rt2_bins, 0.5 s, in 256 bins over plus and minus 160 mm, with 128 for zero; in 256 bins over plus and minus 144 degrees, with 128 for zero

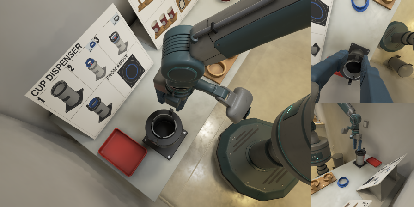R 413 387 223, 0 0 -100, -93 -38 0, 38. Base. Camera 278 534 755, 32 -17 -93, -63 -77 -7

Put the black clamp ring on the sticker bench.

0 128 131 129 128 128 128 147 128 128 128
